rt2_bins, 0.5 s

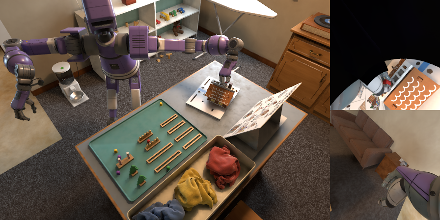R 458 -367 1002, 0 0 -100, 90 -43 0, 34, tips 15 22 125, 24 71 126, 6 71 125, -10 40 66. L 212 692 981, 11 27 -96, -73 68 11, 10, tips 16 -32 124, 24 -58 125, 6 -57 125, -10 -43 57. Base. Camera 1143 317 1816, -65 1 -76, 1 100 -1

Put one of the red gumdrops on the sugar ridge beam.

0 128 128 128 128 128 128 165 128 128 128 128 128 128 128 128 128 128 128 128 128 130 124 119 137 130 255 128 128 128 128 128 128 128 128 128 128 128 128 128 128 128
